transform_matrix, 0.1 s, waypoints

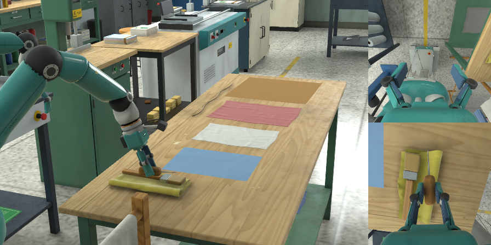R 438 -538 74, 6 -34 -94, -99 -17 0, 25. L 510 -75 193, 0 0 -100, 0 -100 0, 96. Camera -875 -1189 730, 87 36 -33, 37 -93 -3
right matrix: 0.155 -0.986 0.061 0.438 -0.925 -0.166 -0.341 -0.538 0.347 -0.004 -0.938 0.074; gripper: 0.025
left matrix: 1.000 -0.001 -0.001 0.510 -0.001 -1.000 0.001 -0.075 -0.001 -0.001 -1.000 0.193; gripper: 0.096

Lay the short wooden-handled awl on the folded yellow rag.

right matrix: -0.035 -0.999 -0.008 0.453 -0.940 0.035 -0.338 -0.492 0.338 -0.004 -0.941 0.058; gripper: 0.015
left matrix: 1.000 -0.001 -0.001 0.510 -0.001 -1.000 0.000 -0.075 -0.001 0.000 -1.000 0.192
